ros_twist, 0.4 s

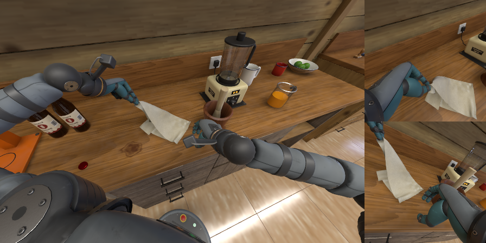R 381 94 88, 4 30 -95, 89 42 17, 40, tips 15 19 124, 24 74 125, 6 75 125, -10 40 66, -22 39 60. L 384 363 176, 26 -37 -89, -82 -57 0, 0, tips 15 -39 125, 16 -52 126, 6 -45 63, -10 -43 56, -22 -42 51. Camera 124 36 489, 59 28 -76, 43 -90 0

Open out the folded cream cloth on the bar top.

right_twist: {linear: {x: -0.012, y: 0.112, z: -0.031}, angular: {x: 0.38, y: -0.09, z: -0.55}}
right_gripper: {position: 0.039}
right_thumb: {thumb_x: 0.000, thumb_y: -0.003, thumb_z: 0.000}
right_index: {index_x: 0.000, index_y: 0.006, index_z: 0.000}
right_middle: {middle_x: 0.000, middle_y: 0.002, middle_z: -0.001}
right_ring: {ring_x: 0.000, ring_y: 0.000, ring_z: 0.003}
right_little: {little_x: 0.002, little_y: 0.000, little_z: 0.000}
left_twist: {linear: {x: -0.013, y: -0.057, z: 0.054}, angular: {x: 0.02, y: 0.03, z: -0.09}}
left_gripper: {position: 0.000}
left_thumb: {thumb_x: 0.000, thumb_y: 0.000, thumb_z: 0.000}
left_index: {index_x: 0.000, index_y: 0.000, index_z: 0.000}
left_middle: {middle_x: 0.000, middle_y: 0.000, middle_z: 0.000}
left_ring: {ring_x: 0.000, ring_y: 0.000, ring_z: 0.000}
left_little: {little_x: 0.000, little_y: 0.000, little_z: 0.000}
